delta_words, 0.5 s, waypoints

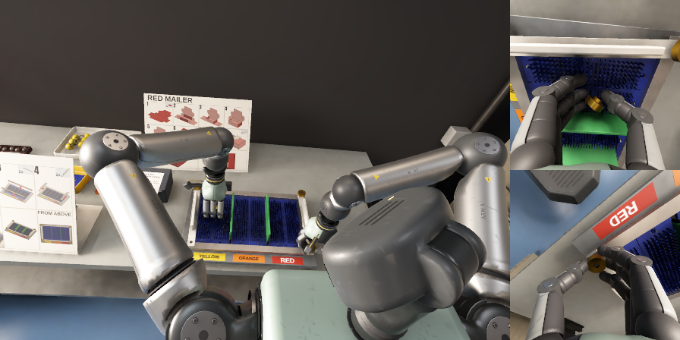R 267 761 479, 1 100 9, -85 -4 53, 23, tips 0 -19 145, 23 13 145, 0 22 147, -23 13 145. L -57 767 610, 0 100 -1, -1 1 100, 20, tips 0 18 145, 23 -21 147, 0 -19 147, -23 -21 146. Base. Camera 806, 7 68 73, 99 -11 0

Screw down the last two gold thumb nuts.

R left 1 tipaway 0 close 16t500509497i500500500m500487496r500499500 L right 0 open 20t500511500i500493500m500491500r500493500 B500500500
